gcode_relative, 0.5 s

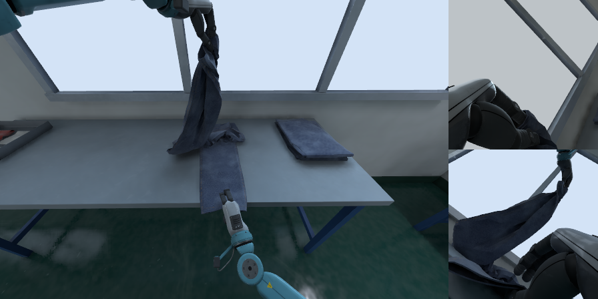R 478 2 27, 83 25 -50, 49 10 87, 23, tips 15 28 125, 21 65 125, 4 67 125. L 709 39 491, 41 -29 -87, -71 50 -50, 0, tips 17 -39 125, 21 -53 126, 6 -47 126. Base. Head 0 40. Camera 167 0 537, 77 0 -64, 0 -100 0

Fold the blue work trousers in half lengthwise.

T1 G91 G1 X-3.9 Y-0.7 Z-6.7 A0.0 B0.0 C0.0 S4.3
T1 M100 (thumb) 0.2 9.4 0.2
T1 M100 (index) 0.0 -9.2 0.2
T1 M100 (middle) 0.0 -8.2 0.1
